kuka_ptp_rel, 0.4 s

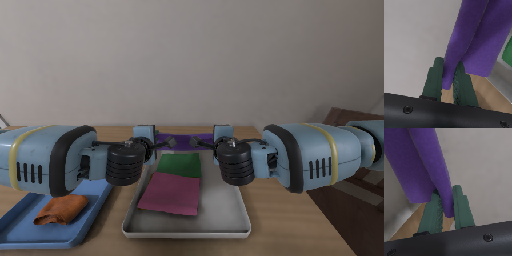R joints 140 28 -108 117 24 -81 14, 631 -87 910, 94 2 -34, 34 0 94, 14. L joints 142 36 -112 121 22 -76 13, 632 134 910, 94 -2 -34, -34 0 -94, 14. Torso joints 262. Base. Head 0 32. Camera 247 0 1184, 85 0 -53, 0 -100 0

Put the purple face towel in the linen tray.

R: PTP_REL {A1 -2.11, A2 0.04, A3 -0.94, A4 -2.67, A5 -2.46, A6 2.32, A7 0.08}
R: GRIP(9.8)
L: PTP_REL {A1 -2.53, A2 -1.59, A3 -0.45, A4 -3.27, A5 -2.10, A6 0.83, A7 0.73}
L: GRIP(9.7)
